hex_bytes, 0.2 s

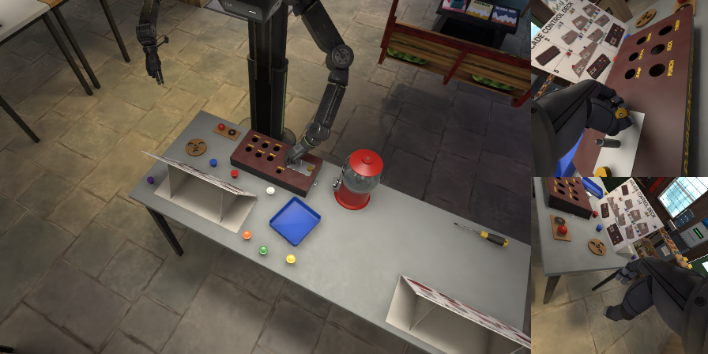R -489 1077 1237, 0 100 0, 21 0 -98, 50, tips 13 8 104, 20 71 106, 5 71 105, -8 34 56, -18 33 50. L 121 1216 859, -2 100 0, 94 2 33, 14, tips 20 -26 104, 20 -53 105, 4 -52 104, -8 -35 48, -18 -35 43. Base. Camera 2090, 0 84 54, 100 0 0

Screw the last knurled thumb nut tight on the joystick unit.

8008008008008008006028008008008008008008008008008008008008008008008057F57F2800800800FC687991786981D74D83A7F7774839801805806800800800800800800
